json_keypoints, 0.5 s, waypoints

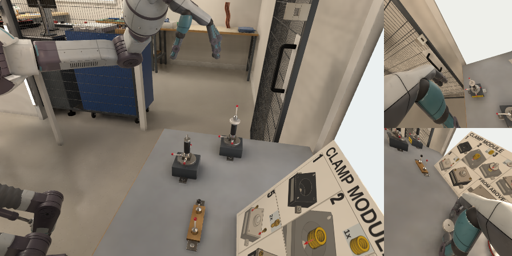R 538 -621 2, -1 0 -100, 98 17 -1, 28, tips 24 25 133, 25 92 135, 8 54 93. L 774 14 335, 0 0 -100, -100 0 0, 119, tips 21 14 152, 30 -130 154, 6 -130 154. Base. Camera 582 -694 496, 22 83 -52, 97 -24 3
{"right": {"points": [538.3, -621.7, 121.9, 514.0, -625.5, 2.0, 561.2, -617.2, 1.8], "thumb": [23.7, 24.7, 132.8], "index": [24.7, 91.7, 135.1], "middle": [8.4, 54.2, 92.8]}, "left": {"points": [774.2, 14.0, 454.5, 704.7, 14.0, 334.6, 843.7, 14.1, 334.5], "thumb": [21.4, 13.5, 151.9], "index": [29.9, -129.6, 153.6], "middle": [5.8, -130.1, 154.5]}, "base": [0.0, 0.0, 0.000]}

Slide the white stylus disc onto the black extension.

{"right": {"points": [538.4, -621.7, 117.1, 514.4, -625.6, -2.8, 561.2, -617.3, -3.1], "thumb": [23.8, 24.6, 132.7], "index": [24.6, 91.9, 134.9], "middle": [8.4, 54.0, 93.5]}}
